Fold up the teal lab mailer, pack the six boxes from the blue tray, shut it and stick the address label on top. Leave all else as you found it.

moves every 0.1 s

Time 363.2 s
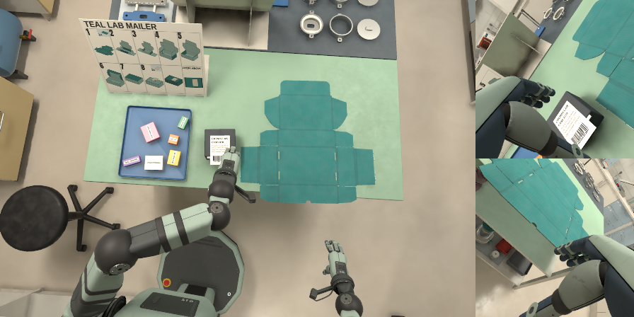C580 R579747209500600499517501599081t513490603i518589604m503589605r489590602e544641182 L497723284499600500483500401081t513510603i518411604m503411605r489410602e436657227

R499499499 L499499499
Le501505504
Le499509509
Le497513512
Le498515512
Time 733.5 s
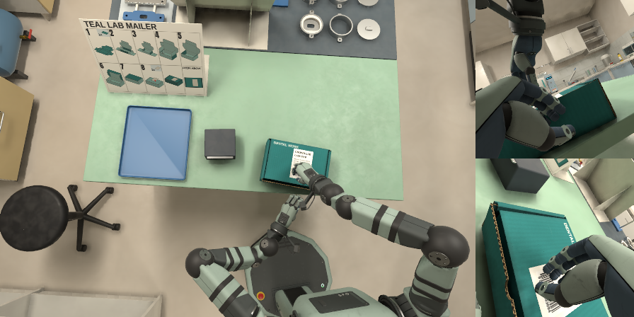C580 R557754280492600497458500591013t513527605i518551605m503553606r489552602e620664228 L561766255560560552493569428016t513475604i517447605m503446605r489446602e472729207

hold
R501500500
hold
hold
L502499498
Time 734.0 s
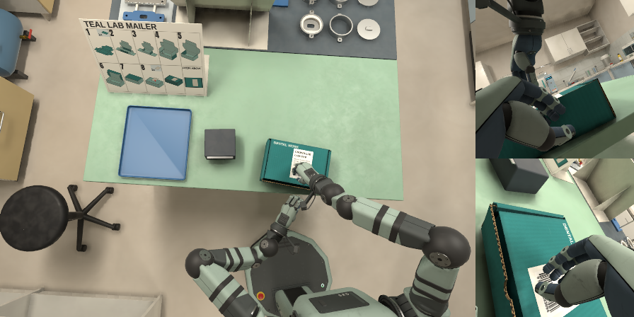C580 R558754280492600496458500591012t513527605i518551605m503552605r489552602e620663228 L561767255560560552493569428016t513475604i517447605m503446605r489446602e472729207

R501499498
L502500499
hold
hold
hold
R509489498t500497500i500504500m500503500r500503500 L493495493t500504500i501495500m500496500r500496500
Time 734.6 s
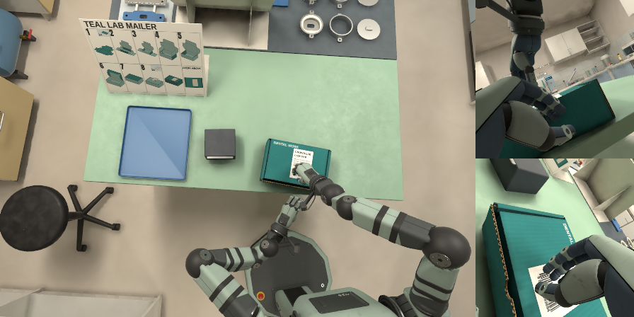C580 R558754280492600496458500591012t513527605i518551605m503552605r489552602e620663228 L561767254560560552493569428016t513475604i517447605m503446605r489446602e473729207

R516480497t500493500i500507500m500507500r500507500e518491494 L484490488t500507500i501492500m500492500r500492500
R523477495501500500500t500490500i500510500m500510500r500510500e524488491 L476487489500501501500t500510500i500490500m500489500r500490500
R528480494502500500500t500489500i500511500m500511500r500510500e527489490 L471486495500503503500t500511500i500489500m500489500r500489500
R539484493503499500500t500489500i500511500m500511500r500511500 L461484503501507506500t500510500i500490500m500490500r500490500
R550488492504499500500t500491500i500509500m500509500r500509500 L453482509501509509500t500507500
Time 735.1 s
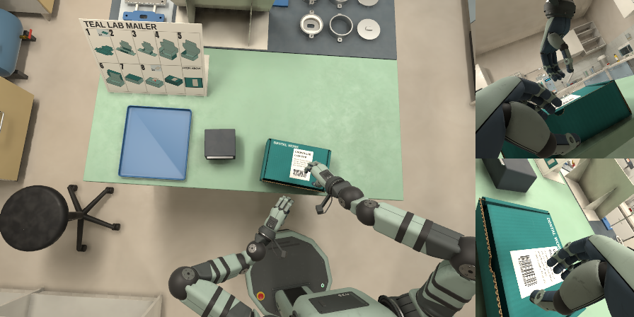C580 R570744278492600499458498591039t513514605i518565605m503565605r489565603e633657223 L548760252560562550487570429043t513488604i518432605m503432605r489432602e461716193

R556489491504498500500 L449480513500510510500
R557487491504497500500 L450478514499509510500
R556485492504496501500 L450477515497508511500e492486457
R554486492503496501500 L451477516496507512500
R544494493502497500500 L451477517494506513500
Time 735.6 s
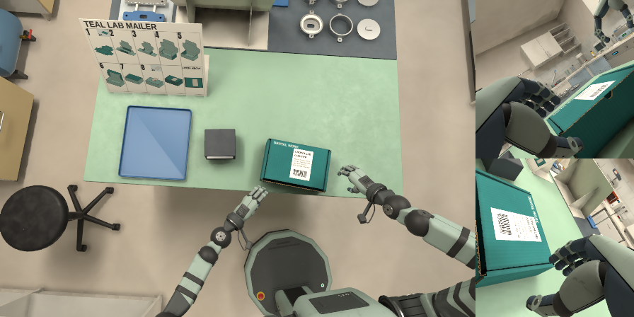C580 R599737274491599506453491588049t513509605i518571605m503571605r489571603e662656210 L521750260555574539464563432050t513492604i518429605m503429605r489429602e454704168

R531503495501498500500 L453480515494505513500
R516505498501499500500 L460490512495504510500
R506502499 L470502508496503507500
L484505503
L495502500
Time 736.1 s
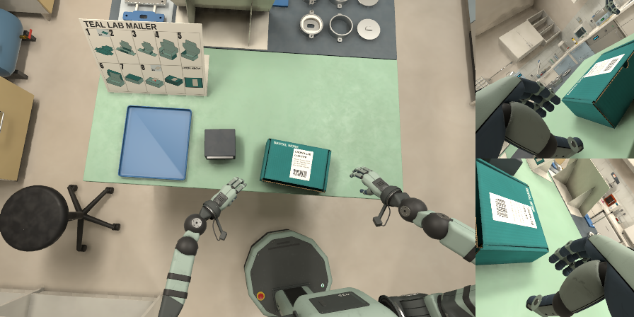C580 R607739273491599507451489587049t513508605i518571605m503571605r489571603e670659206 L502747265545584529451551430050t513492604i518429605m503429605r489429602e455698168

hold
hold
hold
hold
R500500500
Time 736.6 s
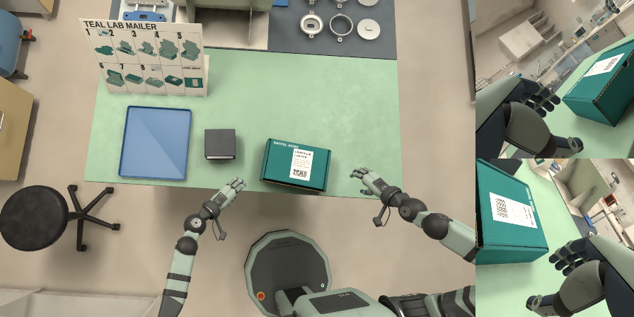C580 R607738273491599507451489587049t513508605i518571605m503571605r489571603e670659206 L502747265545584530451551430050t513492604i518429605m503429605r489429602e455698168

L501499500
hold
hold
hold
R501500499
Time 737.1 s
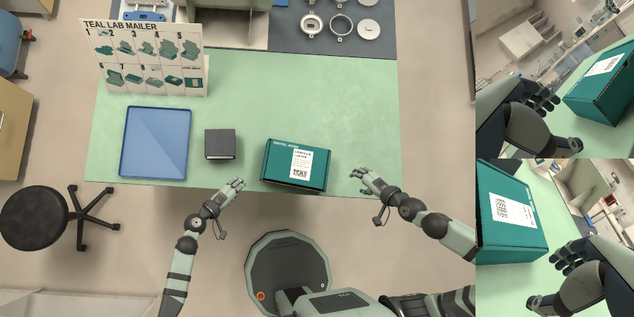C580 R607739273491599507451489587049t513508605i518571605m503571605r489571603e670659207 L503747266545584530450551430050t513492604i518429605m503429605r489429602e455698169

hold
hold
hold
hold
hold
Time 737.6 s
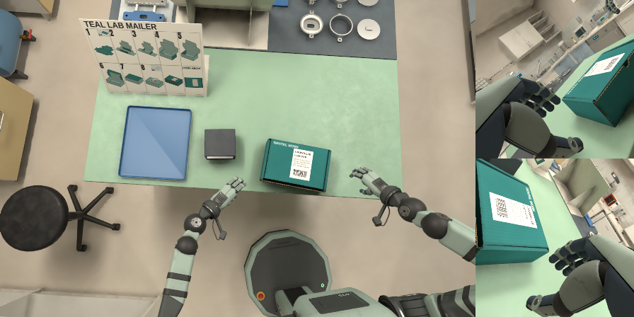C580 R607739273491599507451489587049t513508605i518571605m503571605r489571603e670659207 L503747266545584530451551430050t513492604i518429605m503429605r489429602e455698169

done
